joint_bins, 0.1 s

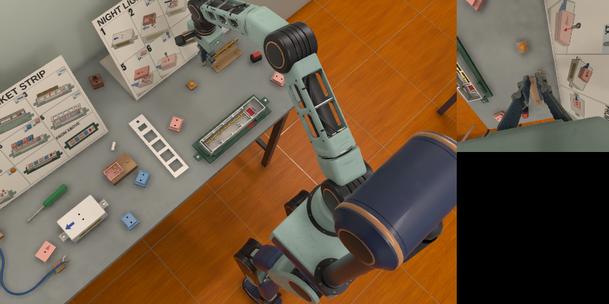R joints 14 56 9 70 -13 55 -91, 640 -117 78, -1 -5 -100, 100 -1 -1, 16. Torso joints 386. Base. Camera 26 489 1467, 23 -29 -93, -69 -72 6

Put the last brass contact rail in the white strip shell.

128 133 128 123 128 128 127 30 128 128 128 128
